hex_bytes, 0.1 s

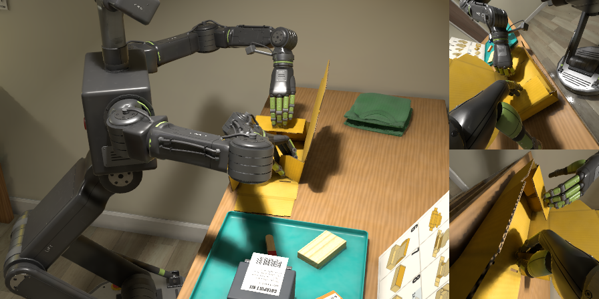R 151 868 1363, 49 85 -22, 44 -2 90, 0, tips 19 40 123, 27 52 125, 4 50 125, -13 49 121, -28 49 109. L 150 796 1587, 7 99 11, 16 -12 98, 96, tips 15 17 120, 21 -109 122, 4 -103 126, -12 -112 119, -28 -109 99. Base. Camera 1732, -1 50 86, 100 2 0

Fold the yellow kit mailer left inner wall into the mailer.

8007F87FC800800800FFF8008008008008008008008008008008008008008008008047FA7FB8008008000578008008008008008007FB7EC7FC800800800800800800800800800
